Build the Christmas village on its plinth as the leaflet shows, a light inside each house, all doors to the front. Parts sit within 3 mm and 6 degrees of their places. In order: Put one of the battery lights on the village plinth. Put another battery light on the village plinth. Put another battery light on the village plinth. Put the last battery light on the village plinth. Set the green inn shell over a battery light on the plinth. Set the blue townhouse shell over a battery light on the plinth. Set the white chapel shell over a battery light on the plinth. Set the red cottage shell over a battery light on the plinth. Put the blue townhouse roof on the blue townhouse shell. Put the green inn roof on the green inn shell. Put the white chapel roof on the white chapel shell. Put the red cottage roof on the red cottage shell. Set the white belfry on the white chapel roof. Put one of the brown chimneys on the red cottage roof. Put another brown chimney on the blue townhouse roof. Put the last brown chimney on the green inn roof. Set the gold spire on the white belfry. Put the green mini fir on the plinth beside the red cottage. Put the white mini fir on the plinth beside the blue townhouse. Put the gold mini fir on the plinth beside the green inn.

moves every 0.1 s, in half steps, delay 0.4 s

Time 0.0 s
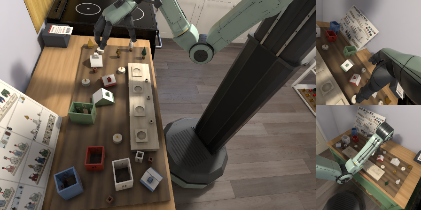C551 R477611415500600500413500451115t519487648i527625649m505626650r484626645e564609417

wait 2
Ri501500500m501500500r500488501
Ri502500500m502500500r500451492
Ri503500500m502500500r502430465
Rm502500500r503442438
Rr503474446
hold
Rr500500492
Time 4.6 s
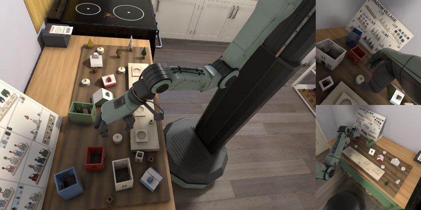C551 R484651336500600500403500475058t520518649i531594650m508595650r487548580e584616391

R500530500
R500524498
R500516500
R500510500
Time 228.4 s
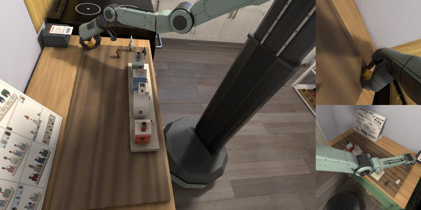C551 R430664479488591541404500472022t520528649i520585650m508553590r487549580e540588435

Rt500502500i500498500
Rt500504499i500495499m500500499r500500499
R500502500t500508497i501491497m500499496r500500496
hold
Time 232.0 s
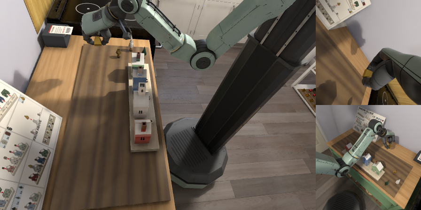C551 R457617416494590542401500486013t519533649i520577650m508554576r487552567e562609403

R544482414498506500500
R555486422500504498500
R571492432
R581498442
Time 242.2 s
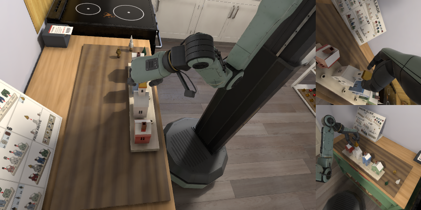C551 R504618367496588547401501490026t519525648i519588650m508552589r487549579e589617389

R505478477505492503500
R502482482504492501500
R501486486504492501500
R500488490504494501500
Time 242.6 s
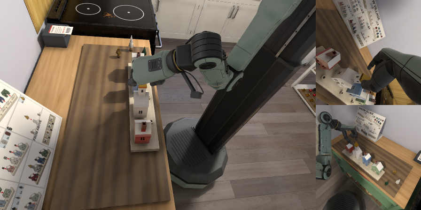C551 R505612361492586550402501483026t519525648i519588650m508552589r487549579e587616385

R499490494
R501492494500498500500
R501496496
hold
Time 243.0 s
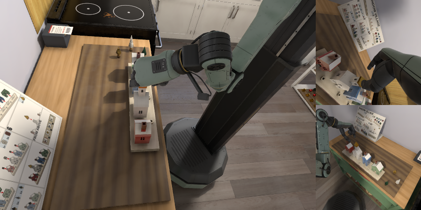C551 R505609358487584552403500477026t519525648i519588650m508552589r487549579e586615383

hold
B498500500
B489500500
B477500500
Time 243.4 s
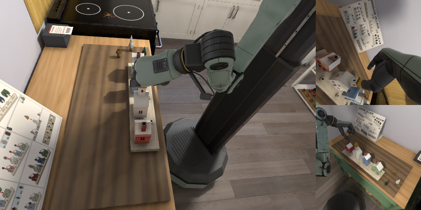C551 R505607357486584553403500476026t519525648i519588650m508552589r487549579e586615382

B464500501
B455500501
B451500501
B451500501
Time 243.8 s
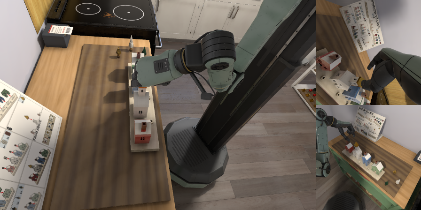C551 R509608358487584553403500476026t519525648i519588650m508552589r487549579e590615385

B455500501
B463500500
B475500500
B488500500
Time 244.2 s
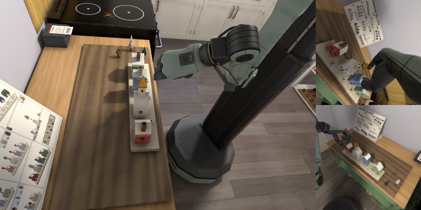C551 R529607369486584552403500475026t519525648i519588650m508552589r487549579e608615395

hold
hold
hold
hold
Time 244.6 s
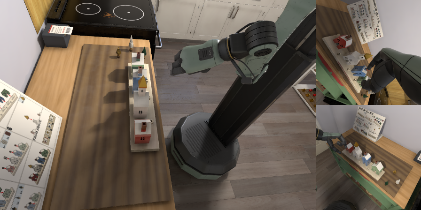C551 R539607375486584552403499475026t519525648i519588650m508552589r487549579e619615401

hold
hold
hold
R497504503500498500500
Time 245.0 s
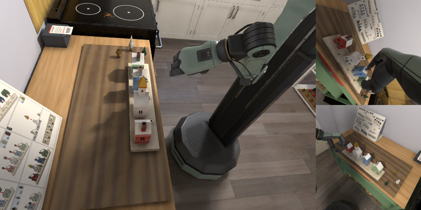C551 R538607374486584553403500475026t519525648i519588650m508552589r487549579e618615400

R498504510502496500500
R497506520501492502500
R495512530503488503500
R491520539503484503500
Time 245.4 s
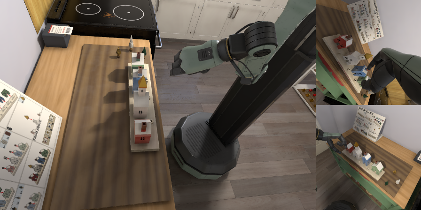C551 R538607375486584552403500475026t519525648i519588650m508552589r487549579e619615401

R489526549505482503500
R488526559507478504500
R489526565507474506500
R487528573507472506500
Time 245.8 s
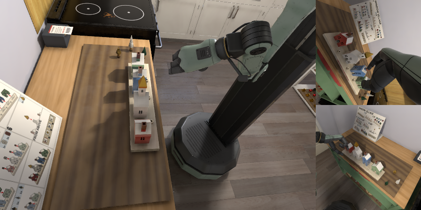C551 R536610381480582553406499466026t519525648i519588650m508552589r487549579e623617407

R484530578509470506500
R484532576508470508500
R487530573506472508500
R488528569507474506500
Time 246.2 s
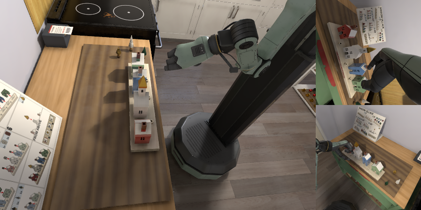C551 R533616395468579552414499449026t519525648i519588650m508552589r487549579e634620419

R489528565507476506500
R489528565507476506500
R489524565507476506500
R487522565505478505500
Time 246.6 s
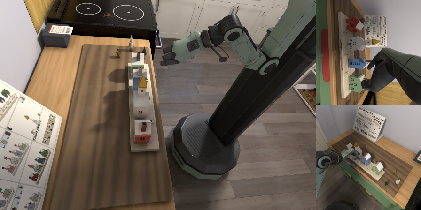C551 R529622411453574548427498431026t519525648i519588650m508552589r487549579e648620425

R485518564505480505500
R484518568503478505500
R484518570503476505500
R483518574503476505500
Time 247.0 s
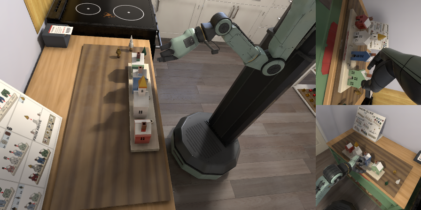C551 R526628425442570541441499419026t519525648i519588650m508552589r487549579e652619422

R481520582503476505500
R480522588505474505500
R477526589505472505500
R476532587503472505500
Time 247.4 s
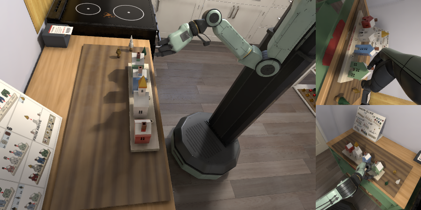C551 R522632441433567531457498410026t519525648i519588650m508552589r487549579e645620421

R475546572503478505500
R477558554503486503500
R479558530502492500500
R483550510
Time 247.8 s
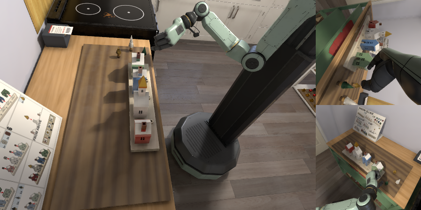C551 R517638460424563517477499403026t519525648i519588650m508552589r487549579e631619431

R487542503
R492532500
R494520499
R498512500
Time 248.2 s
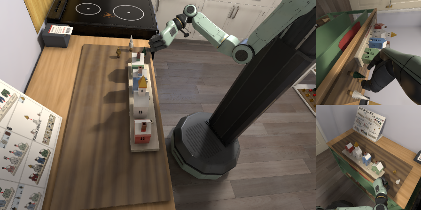C551 R512650467422561511485499401026t519525648i519588650m508552589r487549579e624618437

R500506500
hold
hold
R499502498
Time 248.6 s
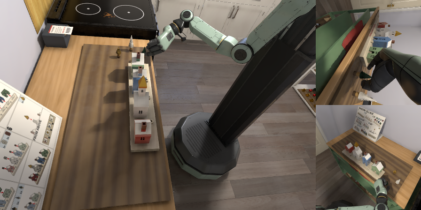C551 R511655468422561512485499401026t519525648i519588650m508552589r487549579e623618438

hold
R498504500500500498500
R496508501
R494508501
R494506501
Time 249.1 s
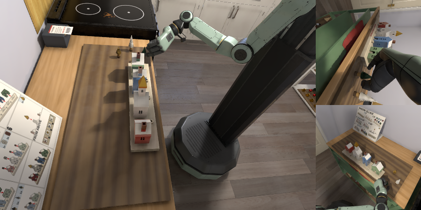C551 R510655467422561512485499401026t519525648i519588650m508552589r487549579e623618438

R492504500
R492506500
R492506500
R494504501
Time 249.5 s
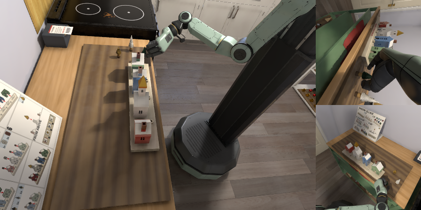C551 R509657467422562512485500401026t519525648i519588650m508552589r487549579e622617438

R496504501
hold
hold
hold
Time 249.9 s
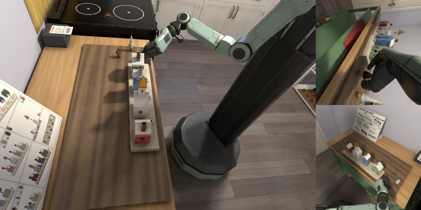C551 R507658468422562512485500401026t519525648i519588650m508552589r487549579e621617439

Rt500503500i500495499
Rt500504500i500493499
hold
Rt500503500i500496500
Rt500503500i500497500
Rt500503500i500497500
